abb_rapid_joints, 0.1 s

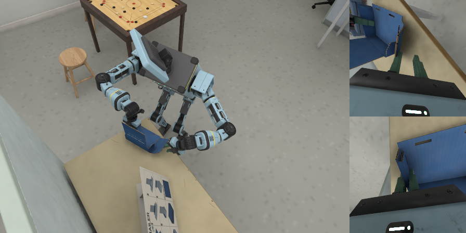R joints 132 18 -89 95 88 -91 79, 539 -36 877, 17 -1 -99, 4 100 0, 9. L joints 99 57 -47 101 -74 80 -139, 552 237 907, 15 -65 -75, 3 76 -65, 30. Torso joints 283. Base. Camera 1119 544 2251, -50 -23 -83, -48 88 4
T_ROB_R: MoveAbsJ [132.2,18.1,-88.6,95.1,87.7,-91.4,79.3], vmax, fine, tool0;
T_ROB_R: g_MoveTo 8.8;
T_ROB_L: MoveAbsJ [99.2,56.7,-47.4,100.5,-74.5,79.6,-139.2], vmax, fine, tool0;
T_ROB_L: g_MoveTo 29.8;
Set_torso [283.3];
Set_base [0.0,0.0,0.0];

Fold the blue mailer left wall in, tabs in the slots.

T_ROB_R: MoveAbsJ [131.8,18.1,-88.8,95.2,87.2,-91.1,79.5], vmax, fine, tool0;
T_ROB_R: g_MoveTo 0.0;
T_ROB_L: MoveAbsJ [104.7,53.7,-50.3,101.6,-79.5,85.0,-133.9], vmax, fine, tool0;
T_ROB_L: g_MoveTo 32.4;
Set_base [0.0,-0.1,0.0];
